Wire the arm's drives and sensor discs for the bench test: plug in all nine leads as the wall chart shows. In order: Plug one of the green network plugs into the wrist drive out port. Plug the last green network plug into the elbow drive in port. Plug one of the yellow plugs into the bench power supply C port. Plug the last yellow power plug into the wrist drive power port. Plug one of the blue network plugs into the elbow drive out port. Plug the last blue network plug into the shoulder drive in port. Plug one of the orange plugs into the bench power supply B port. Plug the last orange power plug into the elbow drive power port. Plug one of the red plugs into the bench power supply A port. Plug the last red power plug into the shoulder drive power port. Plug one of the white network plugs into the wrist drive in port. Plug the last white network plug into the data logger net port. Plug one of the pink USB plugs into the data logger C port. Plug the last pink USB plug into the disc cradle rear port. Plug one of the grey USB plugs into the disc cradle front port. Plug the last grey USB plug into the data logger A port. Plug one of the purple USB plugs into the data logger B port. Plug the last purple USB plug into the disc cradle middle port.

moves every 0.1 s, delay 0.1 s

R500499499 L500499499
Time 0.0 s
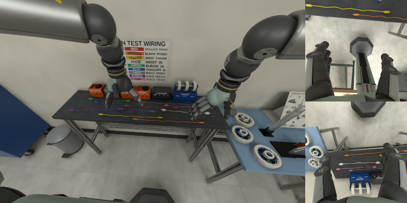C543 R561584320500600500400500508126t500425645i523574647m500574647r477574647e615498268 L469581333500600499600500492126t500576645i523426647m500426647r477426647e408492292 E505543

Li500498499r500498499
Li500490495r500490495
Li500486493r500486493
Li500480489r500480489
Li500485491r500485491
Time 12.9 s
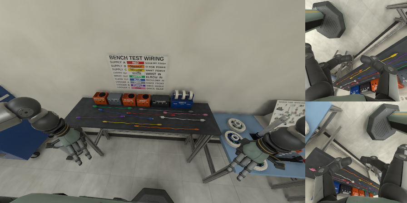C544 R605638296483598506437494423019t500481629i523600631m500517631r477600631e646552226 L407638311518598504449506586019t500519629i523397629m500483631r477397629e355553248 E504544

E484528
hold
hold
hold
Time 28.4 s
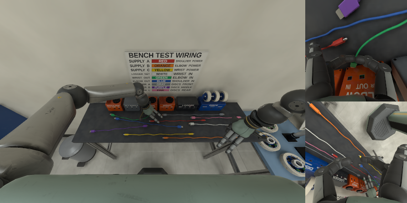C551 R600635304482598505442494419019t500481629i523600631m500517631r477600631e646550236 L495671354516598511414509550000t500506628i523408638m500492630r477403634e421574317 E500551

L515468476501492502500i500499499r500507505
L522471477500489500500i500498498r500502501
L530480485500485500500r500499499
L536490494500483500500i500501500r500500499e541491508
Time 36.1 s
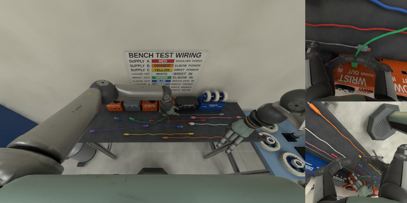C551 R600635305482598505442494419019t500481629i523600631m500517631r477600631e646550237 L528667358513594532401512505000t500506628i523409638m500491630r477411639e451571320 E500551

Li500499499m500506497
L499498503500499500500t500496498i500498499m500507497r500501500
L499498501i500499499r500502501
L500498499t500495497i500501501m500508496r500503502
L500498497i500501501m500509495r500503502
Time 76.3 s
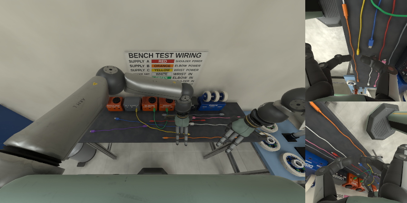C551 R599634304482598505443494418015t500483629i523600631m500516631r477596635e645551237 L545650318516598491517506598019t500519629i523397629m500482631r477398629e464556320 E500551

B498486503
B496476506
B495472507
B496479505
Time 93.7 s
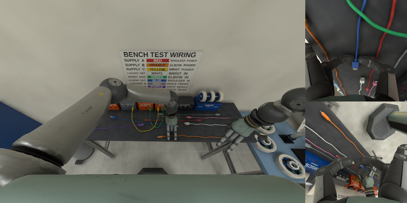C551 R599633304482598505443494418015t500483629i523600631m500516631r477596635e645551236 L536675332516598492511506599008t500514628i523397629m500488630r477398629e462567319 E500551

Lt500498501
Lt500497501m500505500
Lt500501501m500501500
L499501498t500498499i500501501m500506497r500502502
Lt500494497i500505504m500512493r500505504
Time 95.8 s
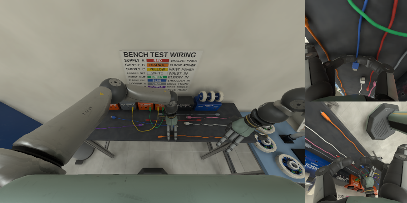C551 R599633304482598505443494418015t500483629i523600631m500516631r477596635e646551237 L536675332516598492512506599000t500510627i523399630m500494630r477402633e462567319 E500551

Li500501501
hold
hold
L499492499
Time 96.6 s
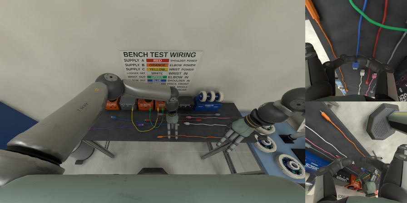C551 R599633304482598505443494418015t500483629i523600631m500516631r477596635e645551236 L536665332516598492512506599000t500510628i523399631m500494630r477396628e460563320 E500551

L501449499e496469503
L501448499e498467502
L501448498e499467500
L501446498e498468499
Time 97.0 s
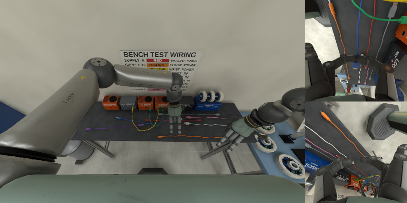C551 R599633304482598505443494418015t500483629i523600631m500516631r477596635e645551236 L537643332517598493512506599000t500511628i523399631m500494630r477396628e456550322 E500551

L500448499
L500447499
L501447499e503461493
L502448498e505457490
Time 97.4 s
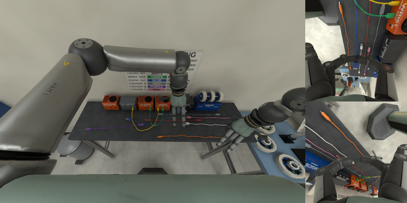C551 R599633304482598505443494418015t500483629i523600631m500516631r477596635e645551236 L537620332517598492511506599000t500511628i523399631m500494630r477396628e454536321 E500551

L502447498e505457487
L501449498e504462486
L500451499e505463484
L499457499e505467484
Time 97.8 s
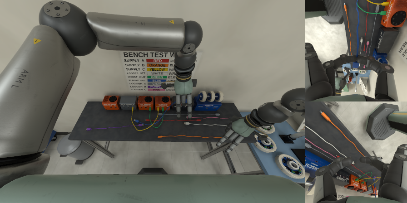C551 R599634304482598505443494418015t500483629i523600631m500516631r477596635e645551236 L538598332517598492512506599000t500511628i523399631m500494630r477396628e455518316 E500551

L499462499e505474486
L499468499
L499474498
L499476498e506485489
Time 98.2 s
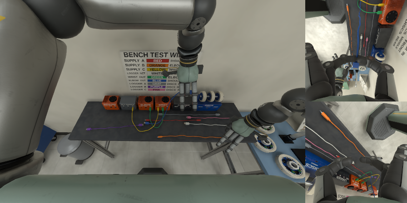C551 R599634304482598505443494418015t500483629i523600631m500516631r477596635e645551237 L538583332517598492512506599000t500511628i523399631m500494630r477396628e456506310 E500551

L499477499e506481486
L499478499e506483487
L499478498
L499480498
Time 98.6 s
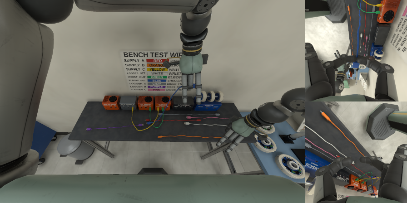C551 R599634304482598505443494418015t500483629i523600631m500516631r477596635e645551237 L539573332517598492511506599000t500511628i523399631m500494630r477396628e457498305 E500551

L498484499
L498491499
hold
L499499498
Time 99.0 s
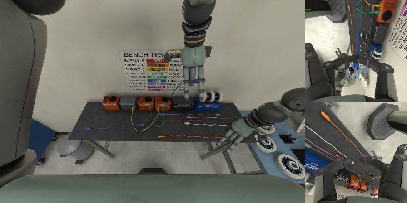C551 R599634304482598505443494418015t500483629i523600631m500516631r477596635e645551237 L539568332517598492511506599000t500511628i523399631m500494630r477396628e458495302 E500551

hold
hold
hold
L498499499
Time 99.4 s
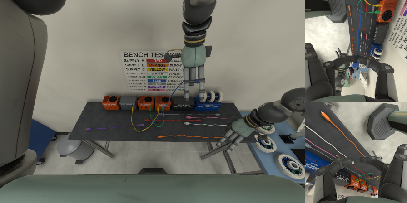C551 R599634304482598505443494418015t500483629i523600631m500516631r477596635e645551237 L539568332517598492511506599000t500511628i523399631m500494630r477396628e458495302 E500551

hold
hold
hold
L499494498
L500488498e506492491
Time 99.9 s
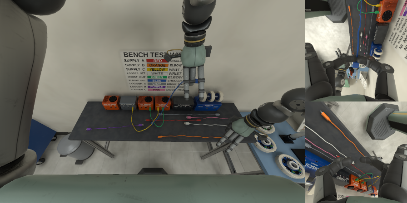C551 R599634304482598505443494418015t500483629i523600631m500516631r477596635e645551237 L539568332517598492511506599000t500511628i523399631m500494630r477396628e458495302 E500551

L500482498e508487486
L500478498e509488486
L501477498e511490488
L501479499e511492488
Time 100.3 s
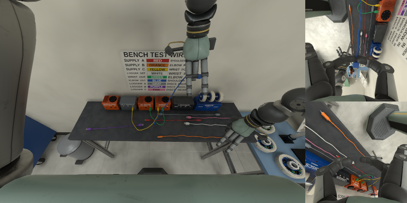C551 R599634304482598505443494418015t500483629i523600631m500516631r477596635e645551236 L539561332517598492511506599000t500511628i523399631m500494630r477396628e460490297 E500551

L500482499
L499486498
L499492498
hold
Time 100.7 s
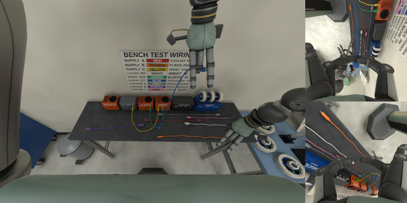C551 R599634304482598505443494418015t500483629i523600631m500516631r477596635e645551237 L540553332517598492512506599000t500511628i523399631m500494630r477396628e462487293 E500551

L498499499
L498499499
hold
hold
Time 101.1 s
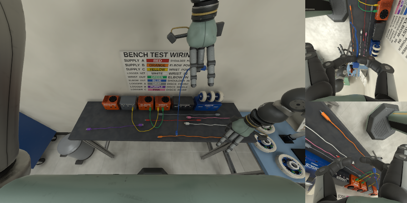C551 R599634304482598505443494418015t500483629i523600631m500516631r477596635e645551237 L540552332517598492511506599000t500511628i523399631m500494630r477396628e463487292 E500551

hold
hold
hold
hold
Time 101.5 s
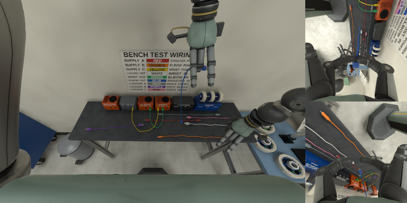C551 R599634304482598505443494418015t500483629i523600631m500516631r477596635e645551237 L540553332517598492511506599000t500511628i523399631m500494630r477396628e463487293 E500551

hold
hold
hold
hold
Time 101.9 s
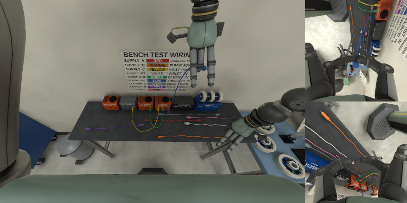C551 R599634304482598505443494418015t500483629i523600631m500516631r477596635e645551237 L540553332517598492511506599000t500511628i523399631m500494630r477396628e463487292 E500551

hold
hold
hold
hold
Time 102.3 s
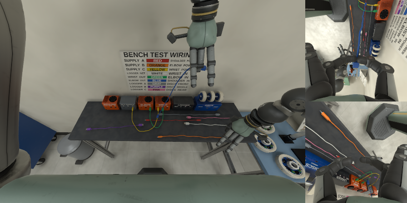C551 R599634304482598505443494418015t500483629i523600631m500516631r477596635e645551237 L540553332517598492511506599000t500511628i523399631m500494630r477396628e463487293 E500551

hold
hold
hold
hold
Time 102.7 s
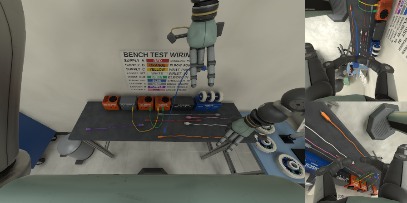C551 R599634304482598505443494418015t500483629i523600631m500516631r477596635e645551237 L540553332517598492511506599000t500511628i523399631m500494630r477396628e463487293 E500551

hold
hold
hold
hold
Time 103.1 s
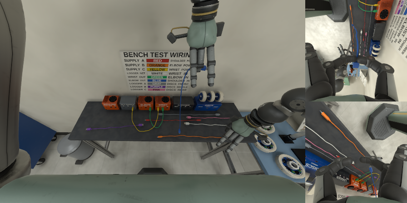C551 R599634304482598505443494418015t500483629i523600631m500516631r477596635e645551237 L540553332517598492511506599000t500511628i523399631m500494630r477396628e463487293 E500551

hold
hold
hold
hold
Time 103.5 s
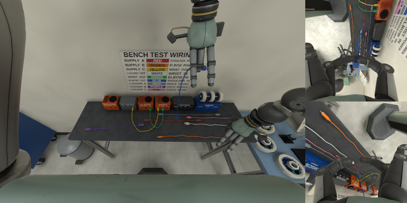C551 R599634304482598505443494418015t500483629i523600631m500516631r477596635e645551237 L540553332517598492511506599000t500511628i523399631m500494630r477396628e463487293 E500551

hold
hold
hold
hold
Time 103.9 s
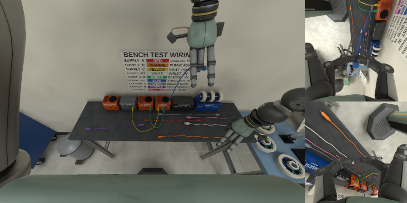C551 R599634304482598505443494418015t500483629i523600631m500516631r477596635e645551237 L540553332517598492511506599000t500511628i523399631m500494630r477396628e463487293 E500551

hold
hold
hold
L493503499
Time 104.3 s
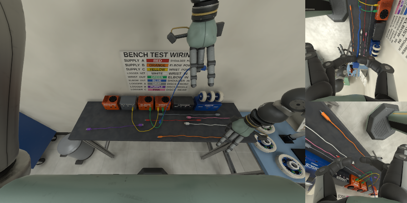C551 R599634304482598505443494418015t500483629i523600631m500516631r477596635e645551237 L540553332517598492511506599000t500511628i523399631m500494630r477396628e463487293 E500551

L485506500500499500500
L470504502500498500500
L456501504500498500500
L449500505500497500500
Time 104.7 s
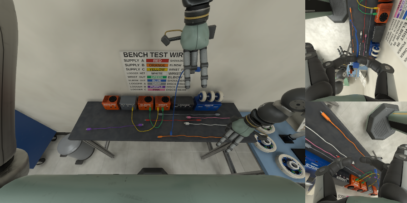C551 R599634304482598505443494418015t500483629i523600631m500516631r477596635e645551237 L533554333517598492510506599000t500511628i523399631m500494630r477396628e455487295 E500551

L446500505500497500500e456495498
L447500505500497500500e459493492
L447499505500496500500e461495491
L448500505500496500500
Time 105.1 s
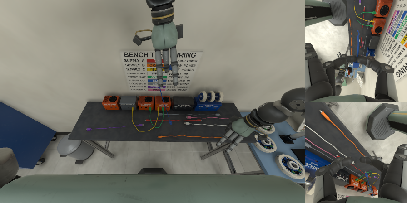C551 R599634304482598505443494418015t500483629i523600631m500516631r477596635e646551236 L511555336518598493506506600000t500511628i523399631m500494630r477396628e435485294 E500551

R499499499 L447500505500497501500
L446500506500497501500
L445500506500497500500
L445500505500497500500
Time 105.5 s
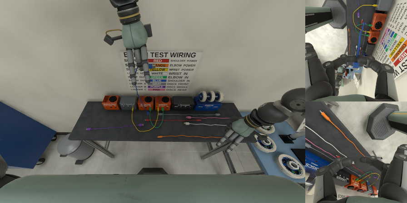C551 R599634304482598505443494418015t500483629i523600631m500516631r477596635e646551236 L489555339518598494500506600000t500511628i523399631m500494630r477396628e418485291 E500551

L447500505500497501500e476500486
L449499505500496501500e480500486
L453499504500497501500e482501488
L463500503500498501500e488501492
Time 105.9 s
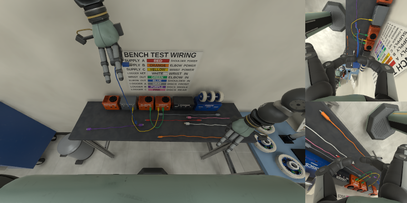C551 R599634304482598505443494418015t500483629i523600631m500516631r477596635e646551236 L466555342518598495495506600000t500511628i523399631m500494630r477396628e405486284 E500551

L476500502
L488500500500499500500
L496499499500499500500
hold
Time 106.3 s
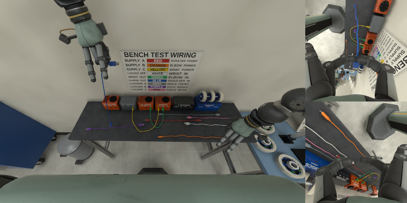C551 R599634304482598505443494418015t500483629i523600631m500516631r477596635e646551236 L455556343518598495493506600000t500511628i523399631m500494630r477396628e401487281 E500551

hold
hold
hold
hold
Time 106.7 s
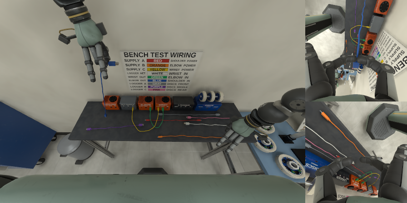C551 R599634304482598505443494418015t500483629i523600631m500516631r477596635e646551236 L455556343518598495493506600000t500511628i523399631m500494630r477396628e401487282 E500551

B500502500
B500511500
B500526500
B500540500
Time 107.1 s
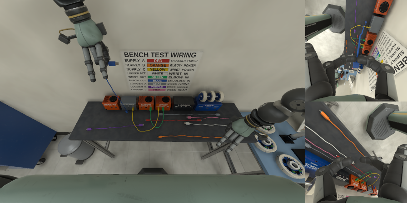C551 R599634304482598505443494418015t500483629i523600631m500516631r477596635e644551236 L455555343518598495493506600000t500511628i523399631m500494630r477396628e399487281 E500551

B500551500
B500557500
B500559500
B500554500
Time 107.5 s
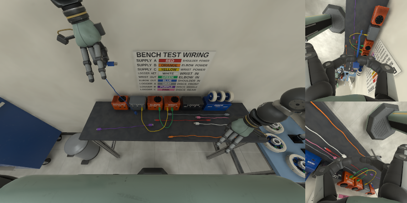C551 R598633305482598505443494418015t500483629i523600631m500516631r477596635e645551237 L454556343518598495493506600000t500511628i523399631m500494630r477396628e399487281 E500551

B500546500
B500535500
B500520500
hold
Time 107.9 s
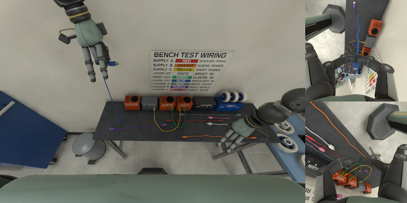C551 R600633304483598505443494418015t500483629i523600631m500516631r477596635e648551236 L456556343519598495493506600000t500511628i523399631m500494630r477396628e403487282 E500551

hold
hold
hold
hold
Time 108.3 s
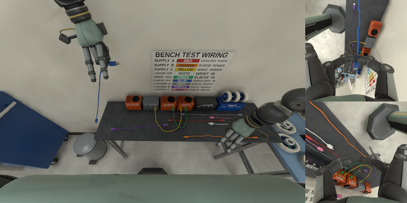C551 R599634304482598505443494418015t500483629i523600631m500516631r477596635e645551236 L455556343518598495493506600000t500511628i523399631m500494630r477396628e400487282 E500551

hold
hold
L503507499
L509517499
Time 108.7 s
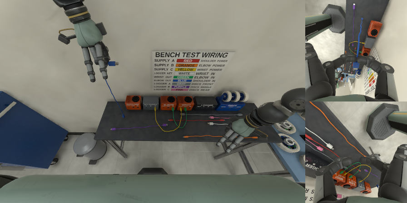C551 R599633304482598505443494418015t500483629i523600631m500516631r477596635e646551237 L455556343518598495493506600000t500511628i523399631m500494630r477396628e401487281 E500551

L513531500
L517542501500499500500
L520547502500497500500
L522548503500496499500e504520523
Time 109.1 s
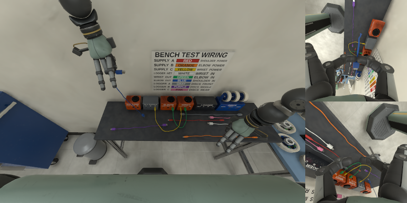C551 R599634305482598505443494418015t500483629i523600631m500516631r477596635e646551237 L460569344518598495492506600000t500511628i523399631m500494630r477396628e399493288 E500551

L523549502501495499500
L524549502501494500500
L525547502500493500500
L527547502500491499500
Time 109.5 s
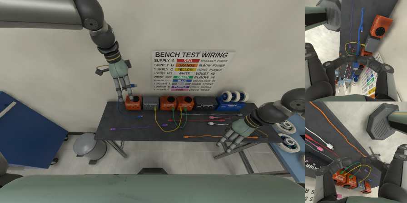C551 R599634304482598505443494418015t500483629i523600631m500516631r477596635e646551236 L471590345518598497485506599000t500511628i523399631m500494630r477396628e402502298 E500551

L529543502501488499500
L531539500501484499500e522521522
L531533498501482499500
L531529497501481500500
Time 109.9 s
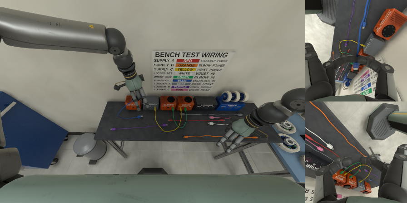C551 R599634304482598505443494418015t500483629i523600631m500516631r477596635e646551236 L484609346518598500467506594000t500511628i523399631m500494630r477396628e410512308 E500551

L531528497501481500500
L531528498500481499500
L530528498500481499500
L529528498501482499500
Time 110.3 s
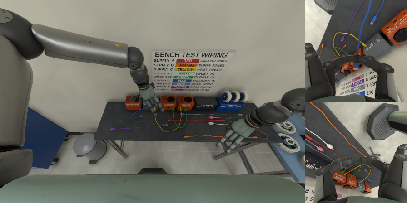C551 R599634304482598505443494418015t500483629i523600631m500516631r477596635e646551236 L498622346517598505442506581000t500511628i523399631m500494630r477396628e422521316 E500551

L528529498501482500500e533521511
L526529498500481500500e533522509
L524530499500481499500e530525507
L522532499501481499500
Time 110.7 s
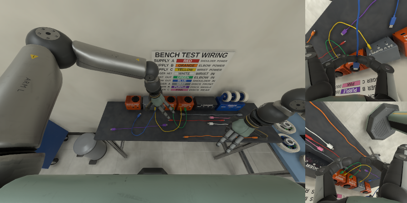C551 R599634304482598505443494418015t500483629i523600631m500516631r477596635e646551236 L511636346515598510421506561000t500511628i523399631m500494630r477396628e436531321 E500551

L519532500501481500500
L519532499501481500500
L519533499501481499500
L519532500500482499500
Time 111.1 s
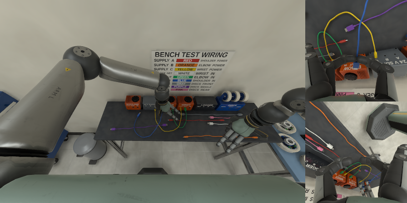C551 R599633304482598505443494418015t500483629i523600631m500516631r477596635e646551236 L520650346511598514407506536000t500511628i523399631m500494630r477396628e448543322 E500551

L518530503500482499500
L516528506500483499500
L510520507501488499500e521516494
L505511505501493499500e514508496
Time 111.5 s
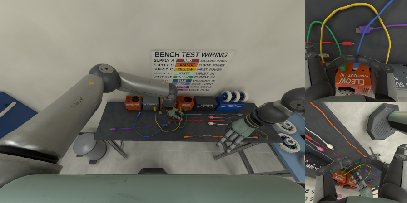C551 R599633304482598505443494418015t500483629i523600631m500516631r477596635e645551236 L528663348508598516401507509000t500511628i523399631m500494630r477396628e459556321 E500551

L502504503500496499500e509506498
L501502501e506506499
hold
L499499499501500500500
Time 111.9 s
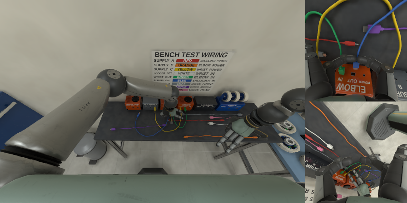C551 R599633304482598505443494418015t500483629i523600631m500516631r477596635e645551236 L530667350507598517400507502000t500511628i523399631m500494630r477396628e463559320 E500551

L499499499
hold
hold
L500498504500500501500
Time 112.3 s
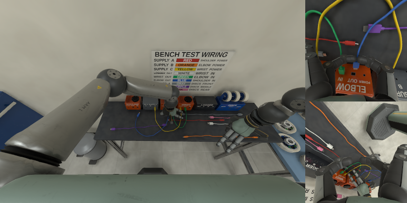C551 R599633304482598505443494418015t500483629i523600631m500516631r477596635e645551236 L530667350507598517400507502000t500511628i523399631m500494630r477396628e463559320 E500551

L501498509501500502500
L502498512501501502500
L502498512501501502500
L500497510e509507497
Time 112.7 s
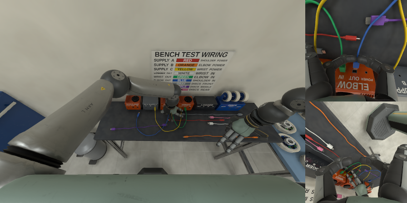C551 R599633304482598505443494418015t500483629i523600631m500516631r477596635e645551236 L531667354505598518400504502000t500511628i523399631m500494630r477396628e466559319 E500551

L499498507e504510498
L498498506
L498499505
L499498504
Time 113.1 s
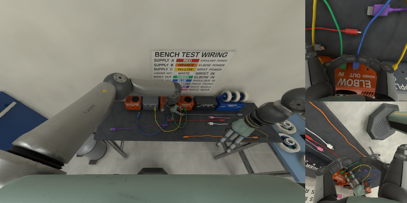C551 R599633304482598505443494418015t500483629i523600631m500516631r477596635e645551236 L531667357504598518400504503000t500511628i523399631m500494630r477396628e468561318 E500551

hold
hold
hold
L498499505504500500500
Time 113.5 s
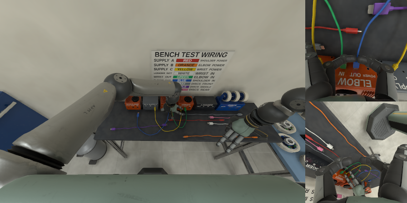C551 R599633305482598505443494418015t500483629i523600631m500516631r477596635e645551237 L532667358504598518400504503000t500511628i523399631m500494630r477396628e468561318 E500551

L497499508505499500500
L498497508498497500500
L499495509492496500500
L498496508495501500500
